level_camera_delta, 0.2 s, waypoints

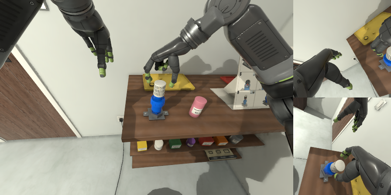R 54 168 301, 0 100 0, -92 0 39, 63, tips 15 8 124, 24 87 125, 6 87 125, -10 40 66, -22 39 60. L -121 118 303, 0 100 0, 13 0 -99, 96, tips 15 12 123, 21 -106 124, 4 -106 125, -13 -107 122, -28 -104 102. Base. Head -8 22. Camera 1183, 2 63 78, 100 -4 0

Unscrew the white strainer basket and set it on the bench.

R501513499500500500492t500506500i500495500m500495500r500500498l501500499 L500500500500500500500
